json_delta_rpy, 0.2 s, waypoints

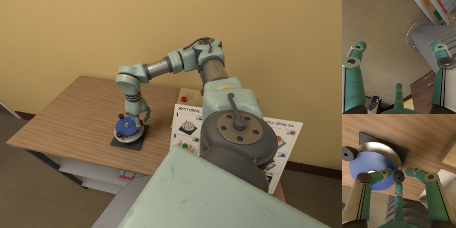R 413 -356 101, -1 0 -100, -99 -15 1, 34, tips 0 -25 147, 22 12 147, -22 12 147. L 346 292 384, 0 0 -100, 0 -100 0, 142, tips 0 82 147, 71 -41 147, -71 -41 147. Base. Head -58 48. Camera 67 -67 632, 35 -57 -74, -85 -53 0

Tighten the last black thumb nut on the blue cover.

{"right": {"position": {"x": 0.0, "y": -0.1, "z": 0.9}, "rotation": {"roll": 0.0, "pitch": 0.0, "yaw": 32.0}, "thumb": {"thumb_x": 0.0, "thumb_y": 0.3, "thumb_z": 0.0}, "index": {"index_x": -0.6, "index_y": -0.2, "index_z": 0.1}, "middle": {"middle_x": 0.3, "middle_y": -0.4, "middle_z": 0.1}}, "left": {"rotation": {"roll": 0.0, "pitch": -0.1, "yaw": 0.0}}, "head": {"pan": 0.1, "tilt": 0.0}}
